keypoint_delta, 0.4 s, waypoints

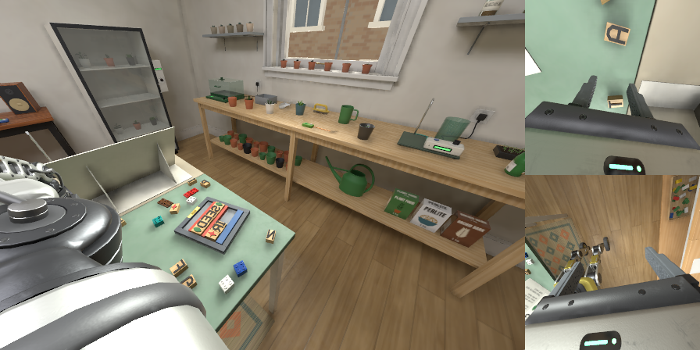R 439 133 -101, 0 100 0, 77 0 -64, 110. L -595 474 360, 0 100 0, -67 0 74, 54. Base. Head 40 36. Camera 1374, 0 59 81, 100 0 0

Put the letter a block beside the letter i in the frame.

R500500500 L500500500 B425500500
